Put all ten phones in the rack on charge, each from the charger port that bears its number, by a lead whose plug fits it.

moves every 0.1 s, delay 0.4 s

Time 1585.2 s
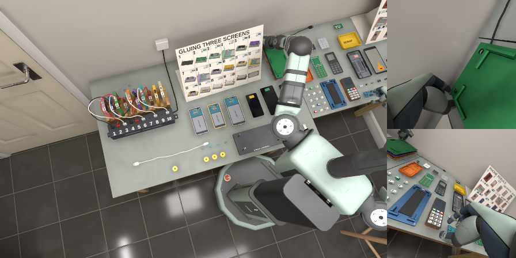C574 R724783372483598500507501600011t512523604i513556605m505536562r492534555e714698289 L597809456479598494532501405000t513469604i513452606m505463556r492466550e605709389

L493500496499500504500
L493501496499500503500
L494501496499499503500t500498500i500502499
L494501496498499503500
L494501497498500503500
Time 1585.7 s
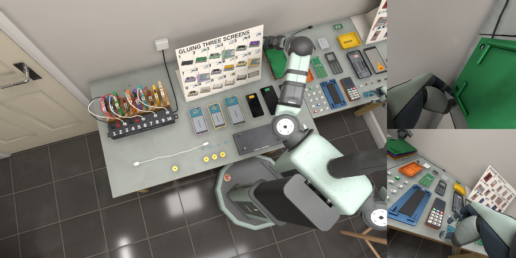C574 R724783372483598501507501600011t512523604i513556605m505536562r492534555e714698289 L595808455475596493532501405000t513466603i514455605m505463556r492465550e606709389

L495501497499500503500
Li500502499
Lt500499500i500501500
Lt500500501i500500501m500500507r500501506
Lt500498501i500501501
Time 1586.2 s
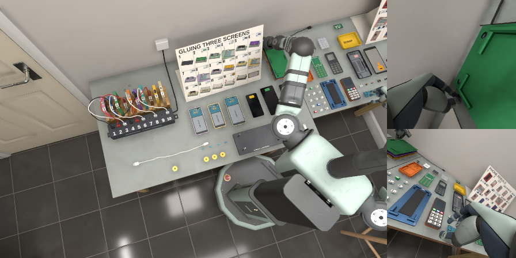C574 R724783372483598500507501600011t512523604i513556605m505536562r492534555e714698289 L591809454470595490532500405000t513466604i514456604m505463556r492465550e607710389

Lt500497500i501503500
Lt500496499m500500501r500500501
Lt501495498i501505498m500500498r500500498
Lt500497499i500503499
L500498498t500504500i499497500m500500499r500500499
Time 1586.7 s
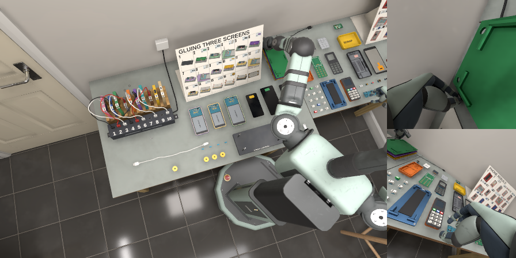C574 R724783372483598501507501600011t512523604i513556605m505536562r492534555e714698289 L591809454469594490532501405000t513466605i514455605m505464561r492466554e607710389

Lt500510500i499491500m500500501r500500501
Lt500511500i499489500m500500502r500500502
hold
Li499496500
Lt500502500
